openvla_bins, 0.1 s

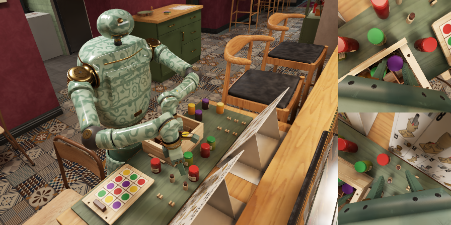R 48 210 917, 27 79 55, 12 54 -83, 58. L 13 147 1090, 9 93 36, -99 12 -7, 41. Base. Camera 813, -7 -83 -55

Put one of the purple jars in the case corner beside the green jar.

128 128 128 128 128 128 134 128 130 130 129 128 128 127 128 128 128
